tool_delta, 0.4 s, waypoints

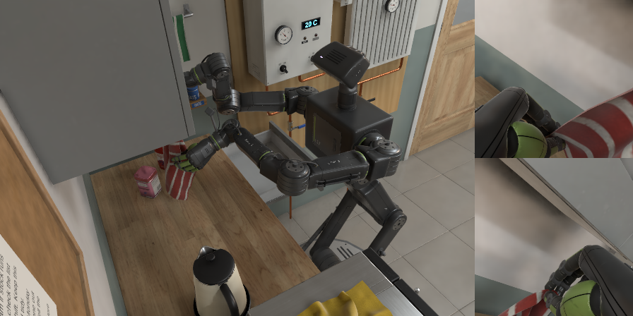R -298 608 1066, -54 84 -6, -83 -54 -9, 0, tips 17 46 121, 20 59 125, 5 56 123, -12 53 122, -28 55 109. L -286 784 993, -87 44 20, 26 8 96, 0, tips 15 -41 125, 21 -50 126, 5 -49 125, -13 -47 122, -28 -49 109. Base. Camera 2002, -6 62 78, 100 9 0

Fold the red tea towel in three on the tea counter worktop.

R510495515503506491500t501515493i500487495m499498499l501501500 L494465478500489522500t504467484i498519492m500509496r500500500l500499500 B500500500
